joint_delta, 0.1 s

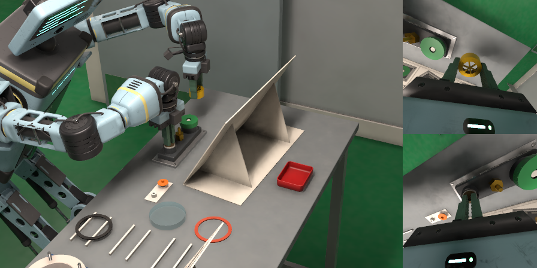R joints 127 22 -87 90 96 -95 93, 534 -77 67, 0 0 -100, 42 91 0, 8. L joints 133 28 -89 84 -80 98 -126, 564 142 116, 0 0 -100, 5 100 0, 47. Torso joints 356. Base. Camera 1087 -1619 1205, -23 79 -57, 97 25 -4

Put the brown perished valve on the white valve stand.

R503499503498503496500492 L500500500500500500500490
